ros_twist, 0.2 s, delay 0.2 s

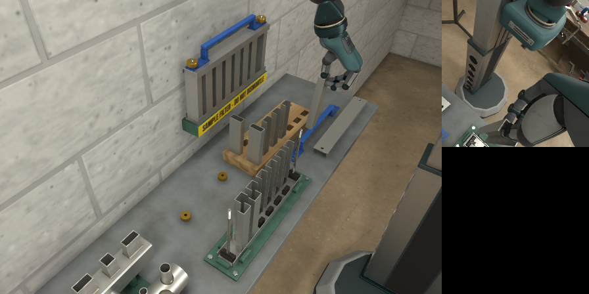R 183 -381 365, -9 -31 -95, -9 95 -31, 0, tips 14 34 125, 22 45 119, 5 45 116. Base. Camera 944 -147 844, -60 -43 -67, -59 81 0

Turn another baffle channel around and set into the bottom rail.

twist: {linear: {x: 0.000, y: 0.000, z: 0.000}, angular: {x: 0.00, y: 0.00, z: 0.00}}
gripper: {position: 0.000}
thumb: {thumb_x: 0.000, thumb_y: 0.000, thumb_z: 0.000}
index: {index_x: 0.000, index_y: 0.000, index_z: 0.000}
middle: {middle_x: 0.000, middle_y: 0.000, middle_z: 0.000}
cmd_vel: {linear: {x: 0.296, y: 0.000}, angular: {z: -0.01}}
